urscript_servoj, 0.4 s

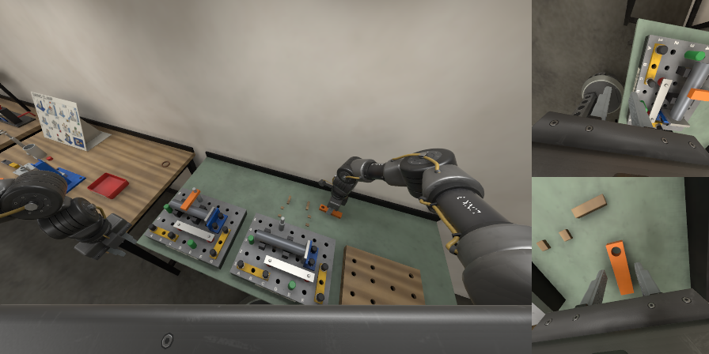R joints 72 25 -124 61 -46 4 -109, 556 -317 37, 0 0 -100, 88 -48 0, 50. L joints 88 78 -113 130 -71 -16 25, 309 449 227, 0 0 -100, 91 -42 0, 32. Torso joints 942. Base. Head 0 51. Camera 126 0 812, 63 0 -78, 0 -100 0
servoj([1.2586, 0.4330, -2.1649, 1.0611, -0.8018, 0.0716, -1.9002]) # right
rq_move(140) # right
servoj([1.5445, 1.3620, -1.9769, 2.2726, -1.2331, -0.2789, 0.4309]) # left
rq_move(181) # left
set_torso([0.942])
set_base([0.000, 0.000, 0.0000])
set_head([0.0014, 0.8917])

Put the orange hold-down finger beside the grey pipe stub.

servoj([1.2049, 0.3929, -2.1760, 0.9586, -0.7653, 0.1001, -1.9281]) # right
rq_move(117) # right
set_base([0.000, 0.000, 0.0001])
